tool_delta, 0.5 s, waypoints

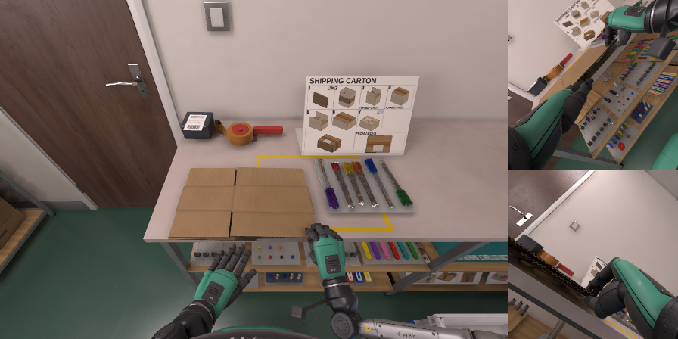R 159 560 287, -10 49 86, -6 -87 49, 3, tips 16 29 123, 21 47 124, 4 47 124, -12 45 121, -27 49 110. L -58 598 140, 7 98 17, -36 19 -92, 30, tips 55 -104 74, 26 -144 97, 4 -153 102, -17 -145 98, -40 -120 88. Base. Head 0 45. Camera 1417, 0 73 69, 100 0 0

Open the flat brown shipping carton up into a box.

R499501502501500500497t505539482i497476486m501488492r500498499l500500500 L512498527510497490500t500500500i501500500l499498497 B500500500
